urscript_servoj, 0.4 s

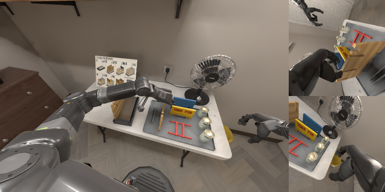R joints -23 111 14 128 64 -44 59, 412 -325 232, 0 0 -100, 100 7 0, 68, tips 15 6 124, 24 88 126, 7 89 125, -10 40 66, -21 39 60. L joints 62 39 -65 110 60 -52 -40, 506 49 194, 60 -2 -80, 5 100 0, 28, tips 15 -25 124, 23 -68 126, 6 -68 126, -10 -40 66, -21 -39 59. Torso joints 294. Base. Head 20 43. Camera 88 27 647, 65 25 -71, 34 -94 -1
servoj([-0.4005, 1.9370, 0.2455, 2.2356, 1.1186, -0.7681, 1.0343]) # right
rq_move(75) # right
set_thumb([0.015, 0.006, 0.124]) # right
set_index([0.024, 0.088, 0.126]) # right
set_middle([0.007, 0.089, 0.125]) # right
set_ring([-0.010, 0.040, 0.066]) # right
set_little([-0.021, 0.039, 0.060]) # right
servoj([1.0826, 0.6829, -1.1413, 1.9125, 1.0547, -0.9082, -0.6953]) # left
rq_move(180) # left
set_thumb([0.015, -0.025, 0.124]) # left
set_index([0.023, -0.068, 0.126]) # left
set_middle([0.006, -0.068, 0.126]) # left
set_ring([-0.010, -0.040, 0.066]) # left
set_little([-0.021, -0.039, 0.059]) # left
set_torso([0.294])
set_base([0.000, 0.000, 0.0000])
set_head([0.3493, 0.7582])

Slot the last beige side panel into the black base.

rq_move(76) # right
set_index([0.024, 0.089, 0.126]) # right
set_ring([-0.010, 0.041, 0.067]) # right
servoj([1.0213, 0.6773, -1.1622, 1.8839, 1.0104, -0.8346, -0.7314]) # left
rq_move(179) # left
set_thumb([0.015, -0.024, 0.125]) # left
set_index([0.024, -0.069, 0.126]) # left
